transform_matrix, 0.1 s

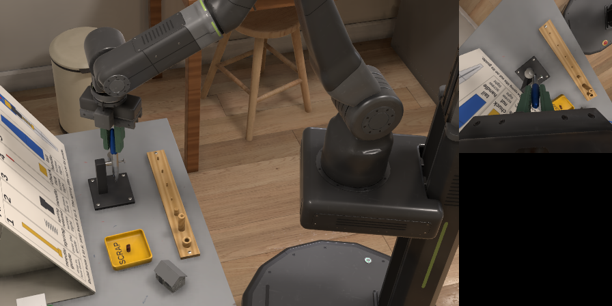R 568 122 938, 0 0 -100, -98 21 0, 15. Camera 308 1238 1991, 2 -73 -69, -100 -7 5
matrix: -0.214 -0.977 0.003 0.568 -0.977 0.214 0.004 0.122 -0.005 -0.002 -1.000 0.938; gripper: 0.015

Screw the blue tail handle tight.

matrix: -0.554 -0.833 -0.005 0.567 -0.833 0.554 -0.001 0.121 0.004 0.003 -1.000 0.938; gripper: 0.029
